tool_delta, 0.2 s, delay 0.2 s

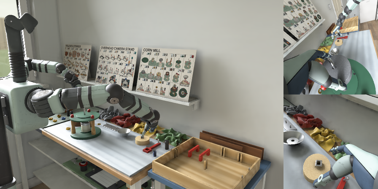R 18 579 1326, -40 89 20, 45 0 89, 81, tips 13 -10 103, 20 90 104, 6 90 105, -8 34 55. L -377 426 1486, 2 91 -41, -100 1 -4, 78, tips 12 6 104, 20 -84 105, 5 -85 106, -8 -37 47. Base. Camera 657, 0 25 97, 100 1 0

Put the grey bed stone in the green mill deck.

R500500500500500500499t500500500i500500500m500500500r500500500 L496500510500500500485t503461499i498523502m501519500r500500500 B500500500
